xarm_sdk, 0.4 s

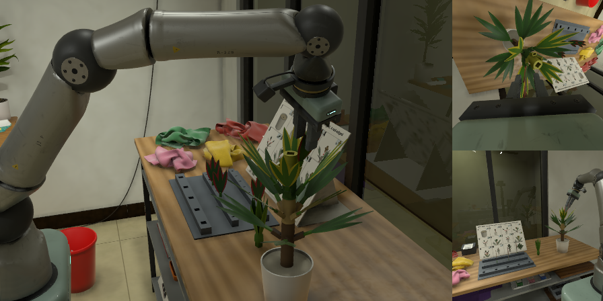R 596 -178 405, 16 41 -90, -22 90 38, 26. Base. Camera 230 -918 703, 26 89 -37, 96 -29 -2
arm.set_servo_cartesian([596.2, -178.4, 405.5, 157.3, 13.6, -171.6])
arm.set_gripper_position(199)
base.move(0.0, 0.0, 0.0)

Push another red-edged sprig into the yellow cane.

arm.set_servo_cartesian([587.7, -190.5, 447.9, 158.3, 15.1, -172.4])
base.move(0.0, -0.2, 0.0)
